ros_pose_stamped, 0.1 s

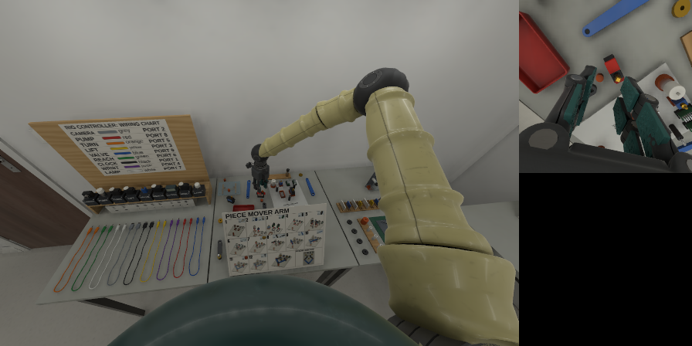R 757 -69 115, -1 -1 -100, 61 -79 0, 35. Base. Head -5 45. Camera 131 -8 847, 70 -6 -71, -9 -100 0
pose: {position: {x: 0.7570, y: -0.0690, z: 0.1146}, orientation: {x: 0.947, y: 0.323, z: -0.005, w: 0.001}}
gripper: {position: 0.0354}
base: {forward: 0.0000, left: 0.0000, turn_left: 0.000}
head: {pan: -0.089, tilt: 0.785}

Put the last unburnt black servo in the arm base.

pose: {position: {x: 0.7543, y: -0.0223, z: 0.1147}, orientation: {x: 0.919, y: 0.393, z: -0.004, w: 0.000}}
gripper: {position: 0.0384}
base: {forward: 0.0001, left: 0.0000, turn_left: 0.000}
